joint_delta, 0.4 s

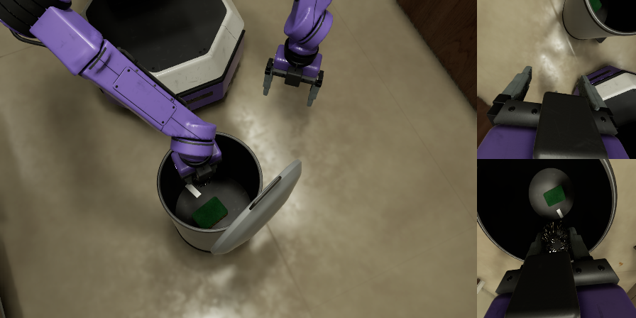R joints 108 2 30 74 -28 -54 53, 558 -90 362, -1 0 -100, 3 -100 0, 49. L joints 136 9 13 112 -24 -23 -4, 485 171 422, 14 -11 -98, -64 -77 0, 94. Torso joints 305. Camera 862 -158 1278, -30 17 -94, 42 91 3

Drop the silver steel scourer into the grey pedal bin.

R433469493420497512486498 L500501500500500499500500
